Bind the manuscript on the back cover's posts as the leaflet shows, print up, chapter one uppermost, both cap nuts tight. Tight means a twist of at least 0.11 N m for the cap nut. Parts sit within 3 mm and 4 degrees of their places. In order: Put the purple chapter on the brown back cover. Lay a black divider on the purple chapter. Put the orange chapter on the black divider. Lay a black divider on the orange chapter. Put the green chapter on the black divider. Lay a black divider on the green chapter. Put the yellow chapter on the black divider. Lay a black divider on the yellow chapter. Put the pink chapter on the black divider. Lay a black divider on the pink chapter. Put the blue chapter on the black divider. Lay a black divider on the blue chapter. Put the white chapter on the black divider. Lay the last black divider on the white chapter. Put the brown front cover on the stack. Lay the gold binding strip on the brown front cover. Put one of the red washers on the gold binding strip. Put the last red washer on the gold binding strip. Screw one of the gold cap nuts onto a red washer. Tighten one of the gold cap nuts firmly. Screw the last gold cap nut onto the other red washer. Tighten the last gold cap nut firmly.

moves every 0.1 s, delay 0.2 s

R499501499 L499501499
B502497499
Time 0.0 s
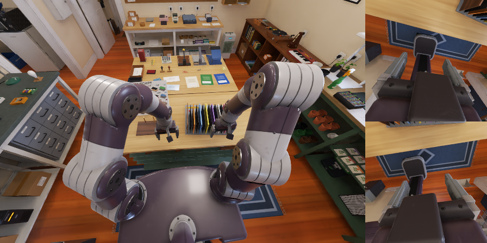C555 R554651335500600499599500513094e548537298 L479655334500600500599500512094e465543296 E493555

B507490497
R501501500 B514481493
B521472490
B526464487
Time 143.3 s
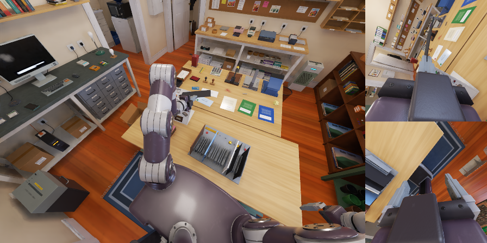C554 R631652242500600500540500408094e591539237 L521639408568519571512592463001e481564349 E533554

L462511451508531489500
L454515456508525490500
L448520466507518492500
L446527483505508496500
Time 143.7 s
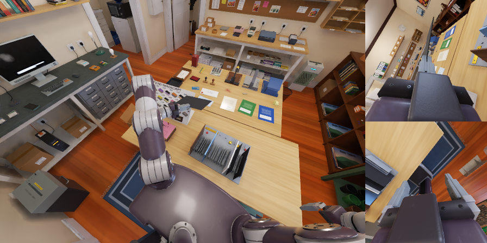C554 R631652242500600500540500408094e591539237 L508644390594500534510595472001e459579354 E533554

L445533497505499500500
L446535506505492502500
L447537510505488503500
L447540509505487504500
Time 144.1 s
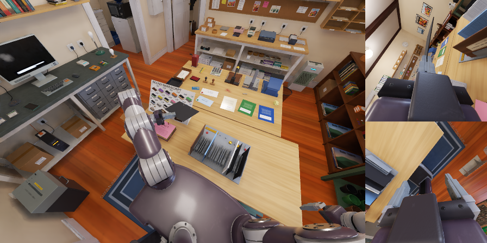C554 R631652242500600500540500408094e592539237 L488653382598492520512597478001e439596351 E533554

L449542505505487504500
L452546502505488505500
L457549499506489506500
L469546498506491506500
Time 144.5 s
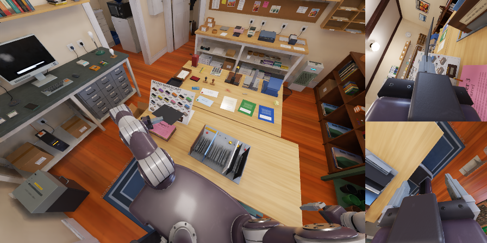C554 R631652242500600500540500408094e592539237 L461672386593495537510599489001e426614343 E533554

L483539498505494505500
L493528499503497504500
L499517500501498503500
L500508500
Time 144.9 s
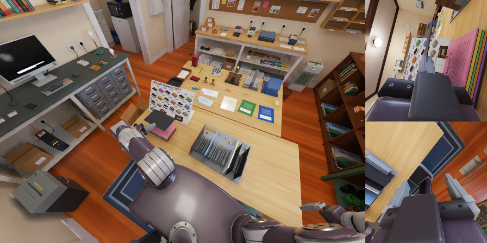C554 R631652242500600500540500408094e592539237 L447690385588498547503600499001e423634335 E533554

hold
hold
hold
hold
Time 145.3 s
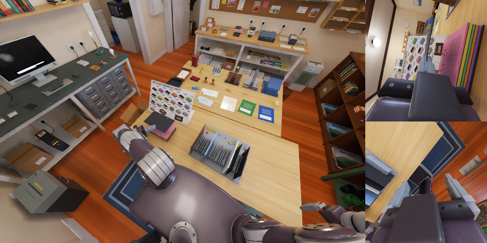C554 R631652242500600500540500408094e592539237 L446695385587500549500600500001e423638333 E533554

hold
hold
L502501499
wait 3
L501512498
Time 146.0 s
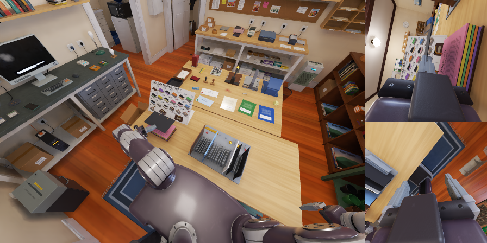C554 R631652242500600500540500408094e592539237 L447695385587500549500600500001e423638334 E533554

L501523497
L501523498
L501518499
L501514499
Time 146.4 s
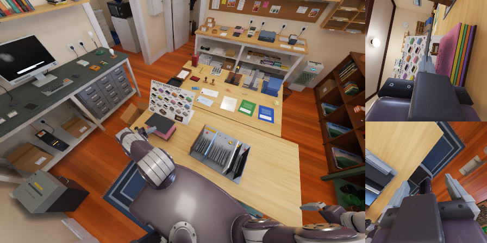C554 R631652242500600500540500408094e592539237 L447700384587500548500600500001e425644332 E533554

L500511500
L500507500
hold
hold
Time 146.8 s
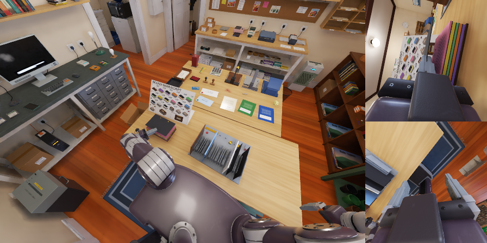C553 R631652242500600500540500408094e592539237 L447705384587499549500600500001e428653329 E533554

hold
hold
hold
L500506500496500503500
L500510501493500505500
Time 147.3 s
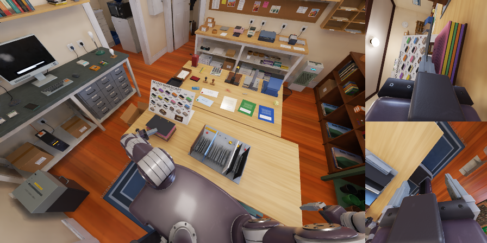C554 R631652242500600500540500408094e592539237 L448705384587500549500600500001e429653328 E533554

L500511501493500504500
L500508501495500503514
L500505501497500502511
L500502500
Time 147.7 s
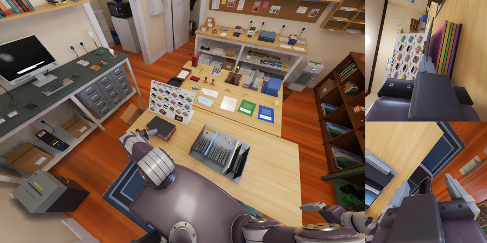C553 R631652242500600500540500408094e592539237 L448708384587508549495600491001e427650330 E533554

hold
hold
hold
L494501492
L489502483
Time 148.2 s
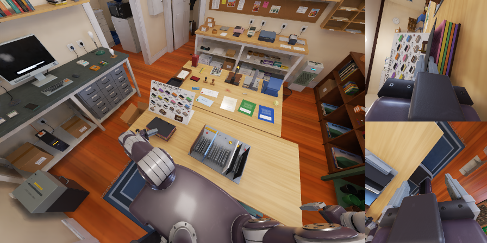C554 R631652242500600500540500408094e592539237 L448709384587510549494599490012e427648330 E533554

L488501481
L489499484500500500518
L493497490
L498494496498500498500
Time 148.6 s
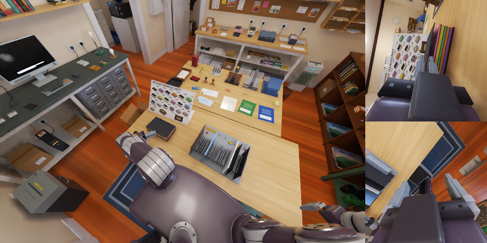C554 R631652242500600500540500408094e592539237 L444709379587510549494599489012e424648327 E533554

L502482498495499494500
L507468500492499490500
L520459507489499488500
L534455515485498487500
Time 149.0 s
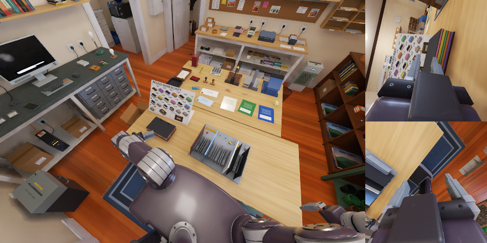C553 R631652242500600500540500408094e592539237 L443706376586509549497599487030e420642327 E533554

L543460524481495487500
L548468530477491487500
L553479529471488488500
L556488524467486489500
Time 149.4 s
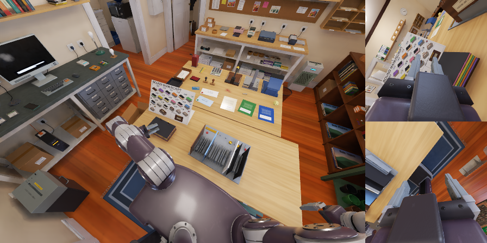C553 R631652242500600500540500408094e592539237 L453688381585504552515594469030e422621338 E533554

L559497514464485492500
L560505503462484495500
L559510492461483498500
L556511484462482501500
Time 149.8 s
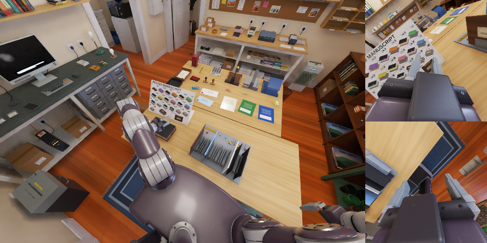C554 R631652242500600500540500408094e592539237 L479680393574519565542562434030e440602351 E533554

L550508479466481504500
L544503477472481506500
L541495476478481506500
Re496498499 L541489475483480504500e573458472
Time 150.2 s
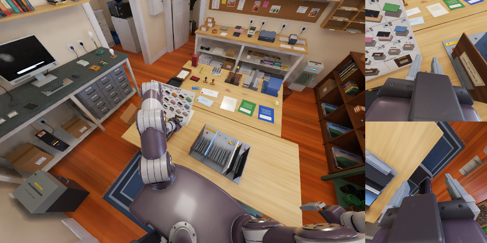C554 R631652242500600500540500408094e591539237 L504684389555556562563521425030e472585356 E533554

L540485470487481502500e565462463
Re496498500 L540483463489482501500e558463454
L537484455490485500500
L534486449491490499500
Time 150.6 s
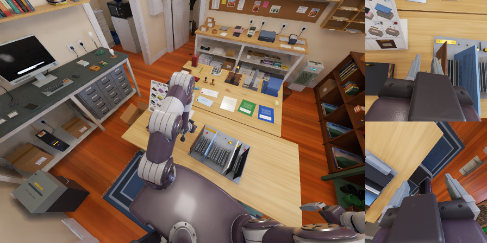C554 R631652242500600500540500408094e591539237 L522680377534575557582506443030e503569345 E533554

L531489445493498499500
L527492444495505500500
L519499452495509502500e512489463
Re496499499 L511506462496510503500e505495473
